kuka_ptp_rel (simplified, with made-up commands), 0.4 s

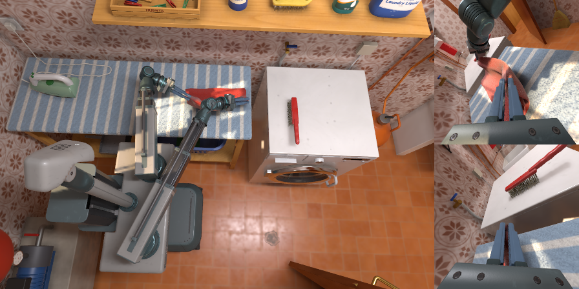R joints -67 142 148 -56 -49 -66, 516 554 113, 83 36 -42, -2 -74 -67, 6. L joints 96 29 28 63 -111 37, 204 561 112, 86 -27 -43, -50 -62 -61, 6. Torso joints 565. Camera 348 -144 1400, 1 33 -95, 100 3 2

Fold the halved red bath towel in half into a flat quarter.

R: PTP_REL {A1 -2.24, A2 18.1, A3 18.0, A4 -18.38, A5 1.83, A6 24.08}
R: GRIP(5.2)
L: PTP_REL {A1 2.49, A2 11.1, A3 11.2, A4 15.18, A5 4.36, A6 -20.99}
L: GRIP(0.0)
